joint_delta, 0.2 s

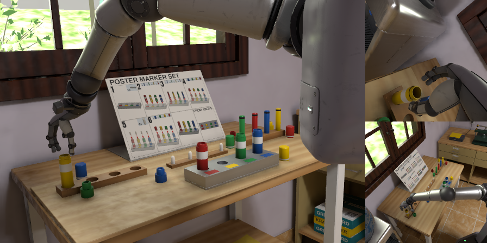R joints 109 4 -38 67 74 -23 -44, 620 -401 126, 0 0 -100, 89 -46 0, 46, tips 12 10 104, 20 69 105, 5 69 105, -8 34 55. Torso joints 831. Base. Camera 218 406 365, 12 -97 -21, -99 -11 -4

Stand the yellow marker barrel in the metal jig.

R477512514481506514492493t500507500i500497500m500497500r500500499 B500500500
